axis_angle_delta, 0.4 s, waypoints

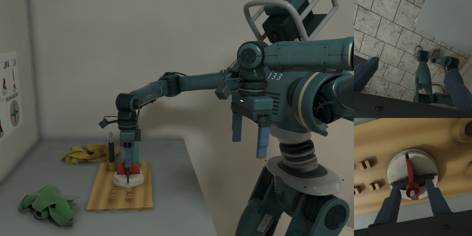R 524 -182 936, 0 0 -100, -21 -98 0, 42. L 315 272 1128, 0 0 -100, 0 -100 0, 110. Base. Camera 723 994 1401, -29 -92 -25, -95 30 1

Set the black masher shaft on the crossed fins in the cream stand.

right position: 0.4 -0.8 5.8; rotation: -0.02 -0.14 0.99 0.5
left position: 0.0 0.0 0.0
base: 0.0 0.0 0.0
